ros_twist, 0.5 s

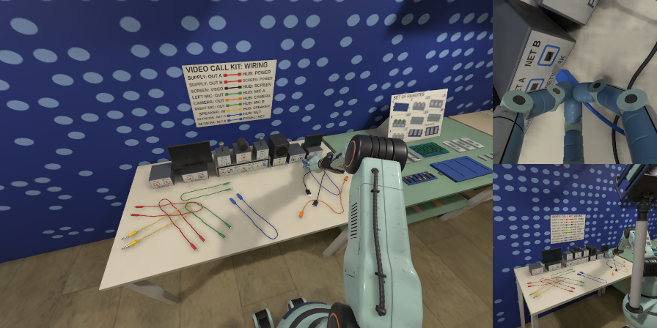R 651 -331 47, 73 1 -68, -68 1 -73, 1, tips 0 -10 147, 8 2 143, -7 2 143. Base. Head -14 44. Camera 53 190 731, 70 -17 -69, -24 -97 0

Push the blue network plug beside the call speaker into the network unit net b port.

twist: {linear: {x: 0.015, y: -0.001, z: -0.007}, angular: {x: 0.00, y: -0.01, z: 0.01}}
gripper: {position: 0.000}
thumb: {thumb_x: 0.000, thumb_y: 0.000, thumb_z: 0.000}
index: {index_x: 0.000, index_y: 0.000, index_z: 0.000}
middle: {middle_x: 0.000, middle_y: 0.000, middle_z: 0.000}
cmd_vel: {linear: {x: 0.000, y: 0.000}, angular: {z: 0.000}}
head: {pan: 0.00, tilt: 0.00}
